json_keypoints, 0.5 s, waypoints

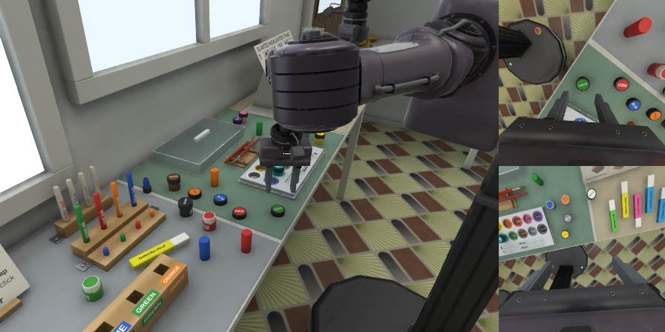R 405 -179 263, 0 0 -100, 10 -99 0, 110. L 309 289 76, 2 -2 -100, 73 69 0, 48. Base. Camera -38 848 529, 53 -67 -52, -77 -64 4
{"right": {"points": [405.8, -179.2, 383.2, 398.6, -114.4, 263.3, 411.9, -243.8, 263.1]}, "left": {"points": [306.4, 291.3, 196.0, 333.4, 311.9, 75.9, 283.9, 265.2, 76.1]}, "base": [0.0, 0.0, 0.000]}

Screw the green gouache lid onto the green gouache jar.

{"right": {"points": [405.7, -179.2, 383.2, 398.6, -114.5, 263.3, 411.8, -243.8, 263.2]}, "left": {"points": [306.5, 291.9, 133.3, 331.4, 315.7, 13.4, 281.9, 269.0, 13.2]}}
